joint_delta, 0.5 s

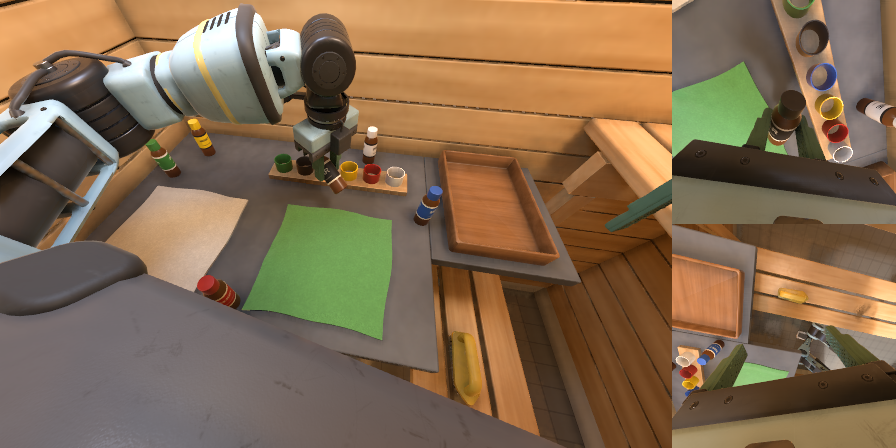R joints 149 58 -89 122 115 -102 -58, 400 -255 1022, 0 0 -100, -82 -57 0, 110. L joints 123 34 -83 98 85 -98 128, 548 169 901, 9 7 -99, 90 -43 6, 33. Torso joints 328. Base. Head 20 54. Camera 207 25 1218, 55 20 -81, 34 -94 0

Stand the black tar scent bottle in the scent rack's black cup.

R501500500500501500500500 L540488446539434465436467
